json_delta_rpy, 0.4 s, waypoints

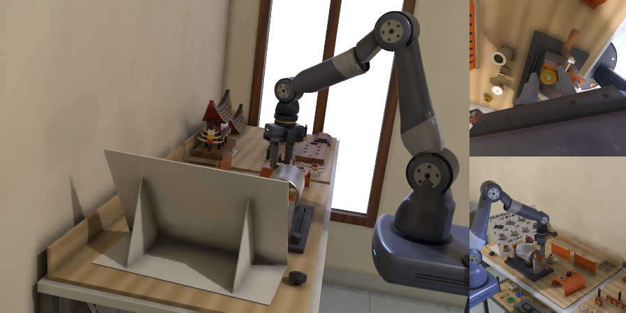R 460 -150 162, 0 1 -100, -80 -59 0, 34. Base. Camera 350 1411 634, 15 -95 -28, -98 -18 9

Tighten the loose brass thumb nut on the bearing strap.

{"arm": {"position": {"x": 0.0, "y": 0.1, "z": 0.3}, "rotation": {"roll": -0.5, "pitch": -0.1, "yaw": 48.3}}, "base": {"forward": 0.0, "left": -0.1, "turn_left": 0.0}}
